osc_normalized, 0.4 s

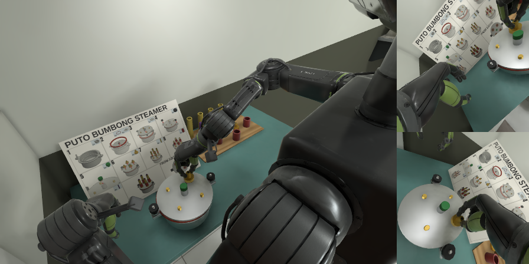R 390 109 944, 0 0 -100, 74 67 0, 0, tips 6 40 124, 26 56 125, 7 44 69, -10 42 62, -21 40 56. L 369 369 971, 0 0 -100, -93 36 0, 41, tips 15 -19 124, 23 -75 125, 6 -75 125, -10 -40 66, -22 -39 60. Base. Camera 11 356 1470, 61 -49 -62, -66 -75 -6

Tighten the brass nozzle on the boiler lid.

[0.000, 0.000, 0.000, 0.000, 0.000, 0.000, 1.00, 0.033, -0.012, -0.005, -0.029, 0.016, 0.000, 0.000, 0.000, 0.000, 0.000, 0.000, 0.000, 0.000, 0.000, 0.000, 0.000, 0.000, 0.000, 0.000, 0.000, 0.000, 0.15, 0.000, 0.000, 0.000, 0.000, 0.000, 0.000, 0.000, 0.000, 0.000, 0.000, 0.000, 0.000, 0.000, 0.000, 0.000, 0.000, 0.000, 0.000]
